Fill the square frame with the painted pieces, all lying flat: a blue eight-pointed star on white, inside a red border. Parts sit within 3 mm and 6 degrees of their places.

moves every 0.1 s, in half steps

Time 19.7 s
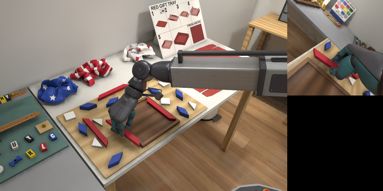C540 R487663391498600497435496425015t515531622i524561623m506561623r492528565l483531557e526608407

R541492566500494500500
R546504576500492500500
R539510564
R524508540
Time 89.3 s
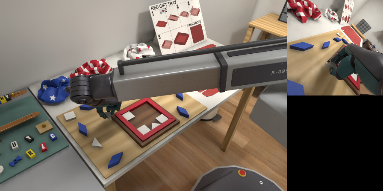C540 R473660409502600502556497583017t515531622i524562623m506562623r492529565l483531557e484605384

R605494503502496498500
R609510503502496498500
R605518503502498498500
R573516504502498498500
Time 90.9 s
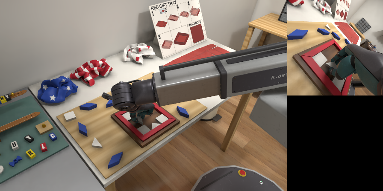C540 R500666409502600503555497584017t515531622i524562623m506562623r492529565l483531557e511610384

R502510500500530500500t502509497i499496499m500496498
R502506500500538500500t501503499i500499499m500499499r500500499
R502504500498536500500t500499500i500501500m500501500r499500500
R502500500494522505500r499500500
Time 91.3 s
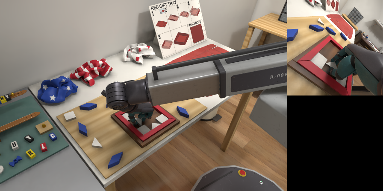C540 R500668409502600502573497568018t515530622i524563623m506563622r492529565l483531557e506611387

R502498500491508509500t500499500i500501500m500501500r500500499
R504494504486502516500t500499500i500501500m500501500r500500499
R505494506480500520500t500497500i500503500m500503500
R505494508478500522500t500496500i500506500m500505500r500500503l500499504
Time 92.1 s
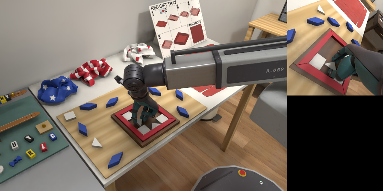C540 R501666409476595478571533562029t515525622i524570623m506569623r492529571l482531565e520603398

R489500491r500501503l500501502
R482500486r499501503l500501502
R482500486r499501503l500501502
R485500488r499501503l500501502
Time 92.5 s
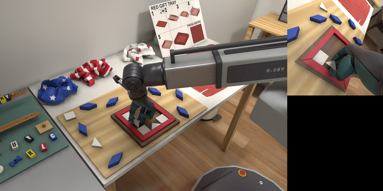C540 R498666406474594477571535561028t515526622i523570623m506569623r491531575l481532567e518603397

R489500491r500501503
R491498495
R494498499l501500503
hold
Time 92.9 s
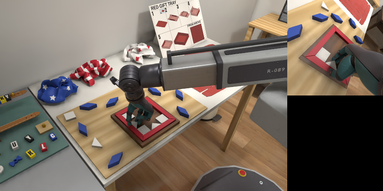C540 R495666404474594477571535561029t515526622i523570623m506569623r491532578l482533569e516603396

R500500500
R502500502
R505500506
Ri500499500
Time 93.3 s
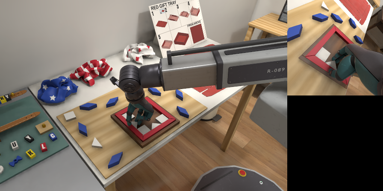C540 R496666404474594476571535561029t515526622i523570623m506569623r491532578l482533570e516603396

hold
hold
R503492506
R505486506
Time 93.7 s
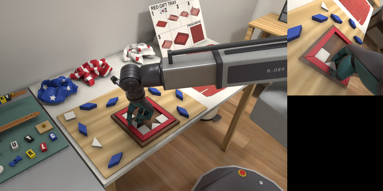C540 R496665404474594476571535561028t515526622i523569623m506569623r491532578l482533570e516603396

R505480506
R498478504500498500500t500498500i500502500m500502500
R483482506502488498500t500495500i500505500m500505500
R459486508504476496500t500492500i500509500m500508500
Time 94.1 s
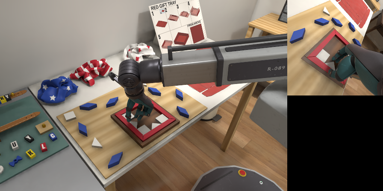C540 R494661405476594476567534566034t515523622i523572623m506572623r491532578l482533570e516599396

R421486512509454493500t500490500i500510500m500509500
R385482518515434490500t500493500
R363484520519422490500
R357492519521418494500
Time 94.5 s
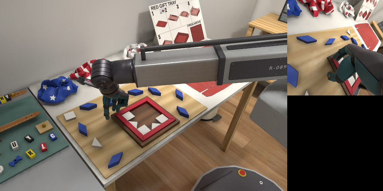C540 R470658409495598479530521593050t515515622i523580623m506580623r491532578l482533570e496598393

R355504519524416497500
R355514519524414501500
R355528519525414505500
R363534518523418508500
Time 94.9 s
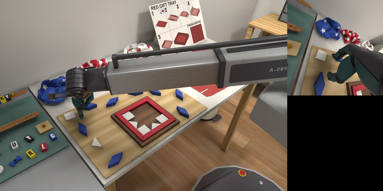C540 R443662412504600493477507597050t515515622i523581623m506580623r491532578l482533570e477604390

R405526512515442508500
R452514507507468507500
hold
R498500502
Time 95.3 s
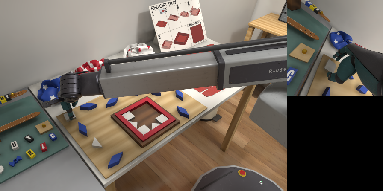C540 R430665414501600501450499587050t515515622i523581623m506580623r491532578l482533570e471609391

hold
R500500502500500502500
hold
hold
hold
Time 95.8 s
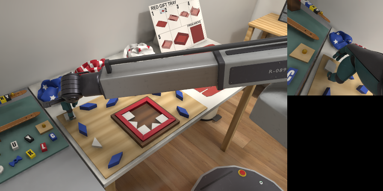C540 R430665414500600501450499587050t515515622i523581623m506580623r491532578l482533570e471610391

R503504506500500502500
R503510508
R501516506498500502500
R500520504
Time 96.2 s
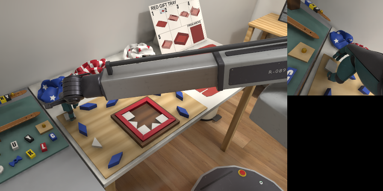C540 R430668415499600501450499587050t515515622i523581623m506580623r491532578l482533570e472612392

R500518504
R500510502
R502504502
hold
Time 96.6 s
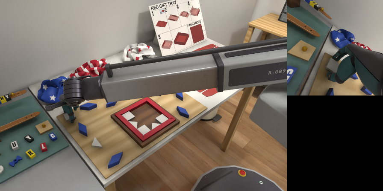C540 R430670415499600501450499587050t515515622i523581623m506580623r491532578l482533570e472614392

Rt500504500i500498500m500497500
Rt500506500i500497500m500495500
Ri500497500
Rt500503500i500496500m500495500
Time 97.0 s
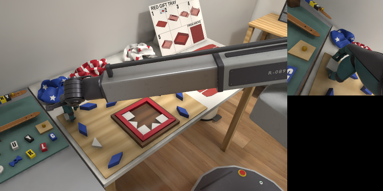C540 R430670415499600501450499587043t515519622i523578623m506576623r491532578l482533570e472614392

Ri500495500m500495500
Ri500494500m500495500
Rt500503500i500494500m500498500
Rt500499500i500494500m500501500
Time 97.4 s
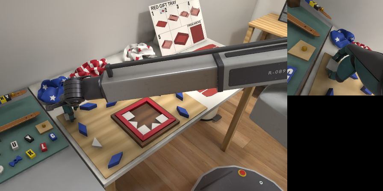C540 R430670415499600501450499587038t515520622i523572623m506572623r491532578l482533570e472614392

Rt500501500i500498500m500499500
Rt500506499i500497499m500496499r500499498l500500499
Rt501512497i500495499m500494498r500499496l501499496
Rt501514497i499494499m500494498
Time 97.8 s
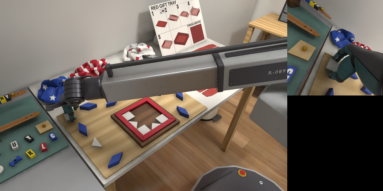C540 R430670415499600501450499587036t515520622i524571623m506571623r491531576l482532568e472614392

Ri499494499r500499496l502499496
R500494502i499493499m500493498r500499496l502500496
R500484502r500499496l501500496
R500474502r500499496l501499496
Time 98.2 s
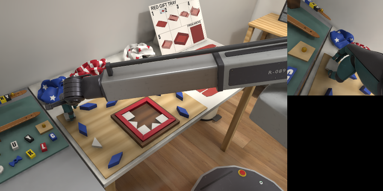C540 R430668415499600501450499587035t515521622i524571623m506571623r492530572l483531563e472613392

R500468502r500499496l500499496
R508470503500494500500m500494499r500499496l500500496
R525478507500482500500
R553482510500464500500r500499496l500500497
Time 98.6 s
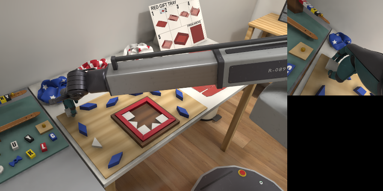C540 R432663415499600501445498584035t515521622i524571623m506571623r492529569l483531559e476608393

R586480515500442500500
R613476518500424500500r500500496
R625476521498416500500
R629482523498412498500
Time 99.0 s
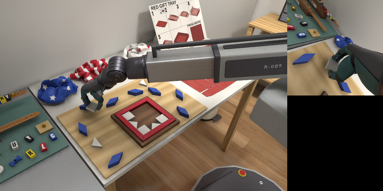C540 R457658419499600500408499539035t515521622i524571623m507571623r492529565l483531556e505603406

R629490525498412498500
R627498525498412500500
R627506523498410500500
R627514521498410498500
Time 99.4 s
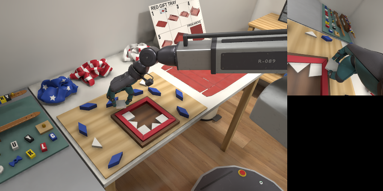C540 R481658423499600501401499484035t515521622i524571623m507571623r492529565l483531556e532602424

R629518521498410498500
R607518519498424498500
R566512513496452498500
R527506507498478498500
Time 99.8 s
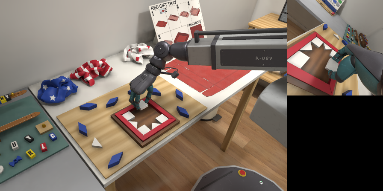C540 R503661426498600499423498436035t515521622i524571623m507571623r492529565l483531556e544605436

R508502503
Rt502513497r500500498
hold
R500500502498500498500
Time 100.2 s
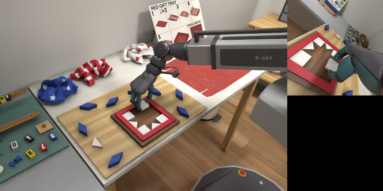C540 R503662426499600499424499435035t516521622i524571623m507571623r492529564l483531556e544605437

hold
hold
hold
R502506502
R502514502498498500500
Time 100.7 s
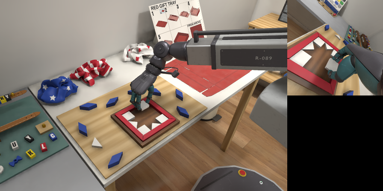C540 R503662426499600499424499435035t516521622i524571623m507571623r492528564l483531556e544605437

R500518504
R500518504
R498516504
R497514506t501510498i499495499m499495498
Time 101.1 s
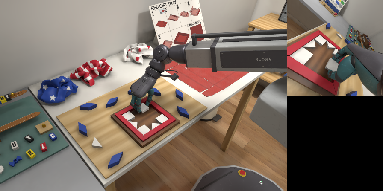C540 R503666426499600498425498434035t516521622i524571623m507571623r492528564l483531556e543609438

R497510506t500503500i500498500m500498500r500500499
R500506504t500499500i500501500m500501500r499500500
R502502504502502498500r499500500
R502498504507502493500t500499500i500501500m500501500r500500499
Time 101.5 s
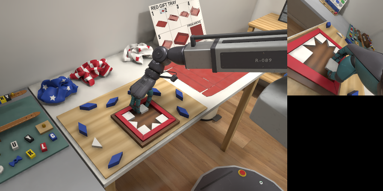C540 R503668427500600498424499435038t516519622i524572623m506572623r492528565l483531556e543610439

R500494500514502484500i500501500m500501500r501500500
R498492496518500478500t500497500i500503500m500503500
R496492496520500476500t500496500i500504500m500504500
R496492498520500476500t500497500i500505500m500505500r499500503l500500502
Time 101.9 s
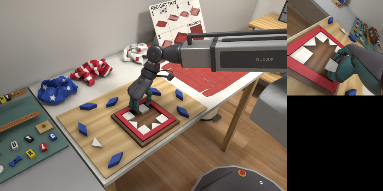C540 R503667426512599508425514436042t516518622i524574623m506574623r493528565l483531556e537605433

R505494506514500484500t499500500i500503500r499501505l500500505
R513496513r499501505l499501510
R518498518l500500507
R518500520t500501500r500502505
